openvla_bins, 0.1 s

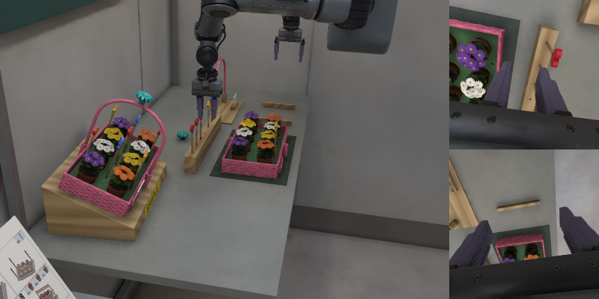R 271 -391 2096, -3 90 44, 98 11 -17, 93. L -59 -119 1675, -2 90 43, -98 -10 18, 35. Base. Camera 834, 3 -90 -43

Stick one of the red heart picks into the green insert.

128 128 128 128 128 128 253 117 132 129 128 128 128 96 128 128 128
